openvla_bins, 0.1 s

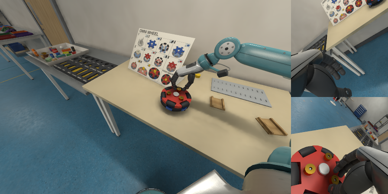R 172 -47 487, -3 71 70, -94 -26 23, 26, tips 15 26 124, 24 67 125, 7 68 126. L -427 159 163, 0 72 70, -22 68 -70, 31, tips 15 -24 125, 24 -70 126, 6 -70 125. Base. Head -23 44. Camera 400, 0 -72 -70

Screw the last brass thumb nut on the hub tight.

128 129 129 128 123 123 70 128 128 128 128 128 128 128 128 128 128 128 128 128 128 128 83 128 128 128 128 128 128 128 128 128 128 128 128 128 128
